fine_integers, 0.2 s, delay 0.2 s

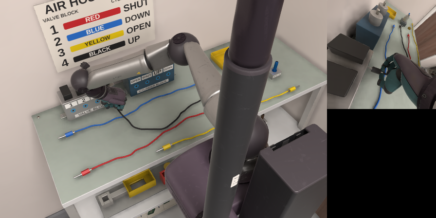R 594 150 39, 16 8 -98, -11 -99 -10, 0, tips 16 36 106, 19 55 108, 6 45 63, -10 43 56, -22 42 51. Base. Camera -266 365 964, 60 -30 -74, -47 -88 -3
59410,15001,3868,-30376,1838,-2372,0,1609,3647,10591,1920,5495,10816,639,4461,6294,-1013,4294,5611,-2198,4192,5117,0,0,0

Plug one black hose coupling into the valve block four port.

61556,15007,4014,-30379,1838,-2382,0,2109,5947,8991,2420,3295,9116,638,4458,6276,-1011,4290,5547,-2119,4194,5083,-2,3,0
